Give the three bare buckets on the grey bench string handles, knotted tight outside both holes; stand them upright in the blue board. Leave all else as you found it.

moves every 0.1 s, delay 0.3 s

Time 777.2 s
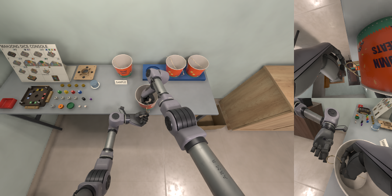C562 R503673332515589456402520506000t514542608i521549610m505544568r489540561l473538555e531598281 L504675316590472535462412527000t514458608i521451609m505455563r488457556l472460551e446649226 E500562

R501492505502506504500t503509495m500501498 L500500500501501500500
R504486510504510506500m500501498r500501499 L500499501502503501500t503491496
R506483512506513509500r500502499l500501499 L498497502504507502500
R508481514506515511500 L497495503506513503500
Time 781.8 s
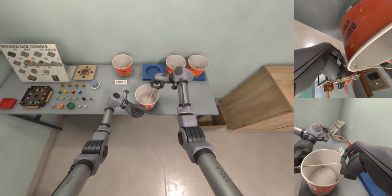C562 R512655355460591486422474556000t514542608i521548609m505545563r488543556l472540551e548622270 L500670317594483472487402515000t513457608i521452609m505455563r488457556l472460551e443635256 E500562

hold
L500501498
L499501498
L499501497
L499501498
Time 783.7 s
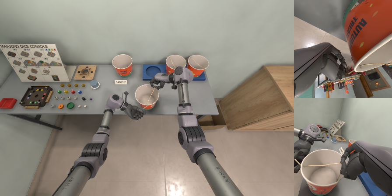C562 R512654355460591486422474556000t514542608i521548609m505545563r488543556l472540551e548622270 L499672315594483472487402516000t513457608i521452609m505455563r488457556l472460551e442637253 E500562

Lt502498499i500501499m500500501r500499500
Lt502499499r500499500l500500501
Lm500500502r500501501
Lr500501501
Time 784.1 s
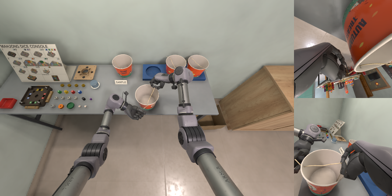C562 R512654355460591486422474556000t514542608i521548609m505545563r488543556l472540551e548622270 L499671315594483472487402516000t514458608i521450609m505456568r488458560l473461555e442637253 E500562

L499499500499500501500i500501499
L498496500497500504500t501503500i500496500m500500502r500500502l500501502
L495492501493501508500t501508500i501491500m500500504r500501504l500501503
L492488501489501513500t501510500i501489500m500500505r500501505l500501504
L491485503486501516500
L493484504486502516500i500497500l500500501
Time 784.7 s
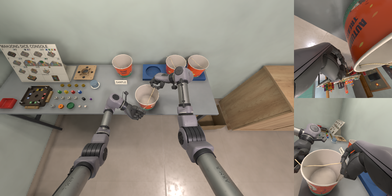C562 R512655355460591486422474556000t514542608i521548609m505545563r488543556l472540551e548622270 L498671315595486472491402519000t514460608i521448609m505456570r489459562l473462557e442637254 E500562

L498487506488502512500t500501500
L504492509493501507500
L508498509497501504500
L509501507t501499500i500501500
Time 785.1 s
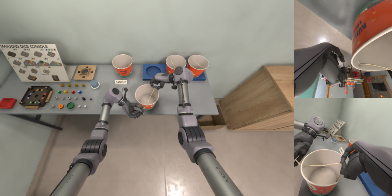C562 R512655355460591486422474556000t514542608i521548609m505545563r488543556l472540551e548622270 L495665316596501472512408537006t515468608i522439609m505456574r489460566l473462560e442632260 E500562

L508501506
L506501504
L504501502
hold
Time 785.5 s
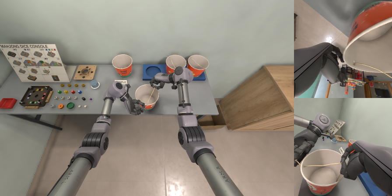C562 R512654355460591486422474556000t514542608i521548609m505545563r488543556l472540551e548622270 L498664320595505471517411541005t515468608i522440609m505456574r489460566l473462560e445628265 E500562

L500500500
hold
hold
Lt500498500i500502500
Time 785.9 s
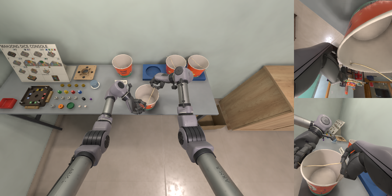C562 R512654355460591486422474556000t514542608i521548609m505545563r488543556l472540551e548622270 L499665320595505471517411541004t516468608i522440609m505456574r489460566l473462560e445627266 E500562

Lt500496500i500504500
Li500504500
Lt500496500i500504500
Lt500497500i500504500
Lt500497500i500504500
Lt500497500i500504500
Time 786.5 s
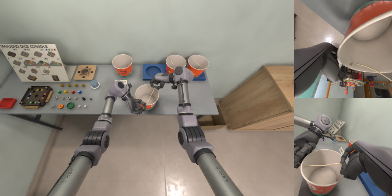C562 R512654355460591486422474556000t514542608i521548609m505545563r488543556l472540551e548622270 L499665320595505471517411541000t516464608i522444609m505456574r489460566l473462560e445627266 E500562

Lt500496500i500504500
Lt500496500i500504499
Lt500496500i500505499
Lt500495500
Lt500495499
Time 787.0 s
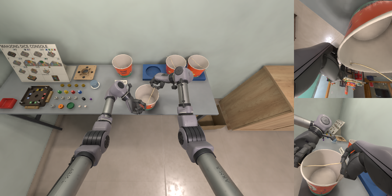C562 R512654355460591486422474556000t514542608i521548609m505545563r488543556l472540551e548622270 L499665320595505471517411541000t516460609i521449610m505456574r489460566l473462560e445627266 E500562

Lt500498499i500501499
Lt501495497i500505497m500500499r500500499l500500499
Lt501492495i499508494m500500497r500500497l500500497
Lt501490494i499510493
Lm500500497r500500497
Lm500500497r500500497l500500498
Lm500500497r500500497l500500498
Lm500500497r500500497l500500498
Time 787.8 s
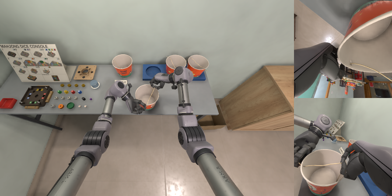C562 R512654355460591486422474556000t514542608i521548609m505545563r488543556l472540551e548622270 L499665320595505471517411541000t514457608i521451609m505456572r489460564l473462557e445627266 E500562

Lm500500497r500500497l500500498
Lm500500497l500499498
Lm500500497r500499497l500499498
L500501500500499498500m500500497l500499498
L500503499502499496500l500499498
L500505498506499493500m500499498r500499499
L501508498509499489500r500498499l500499499
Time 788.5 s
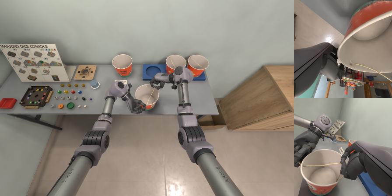C562 R512654355460591486422474556000t514542608i521548609m505545563r488543556l472540551e548622270 L499665320596505471517410541000t513457608i521452609m505456565r488460558l473461553e445627265 E500562

L502509497510499487500
L503509498511499487500
L503508499509498490500
L502505500506499493500
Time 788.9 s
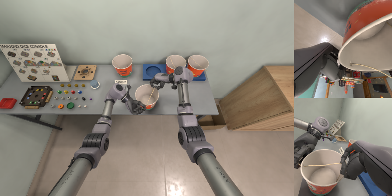C562 R512655355460591486422474556000t514542608i521548609m505545563r488543556l472540551e548622270 L500667320596495472505406533000t513457608i521452609m505455563r488458556l472460551e444631262 E500562

L501503500504499496500
hold
hold
hold
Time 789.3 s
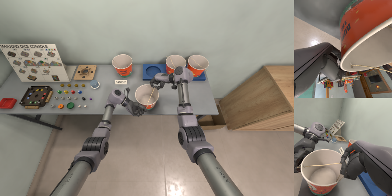C562 R512654355460591486422474556000t514542608i521548609m505545563r488543556l472540551e548622270 L501669319595486472492403521000t513457608i521452609m505455563r488457556l472460551e443633259 E500562

hold
L499500499
L499501497
L498502496
L498502496
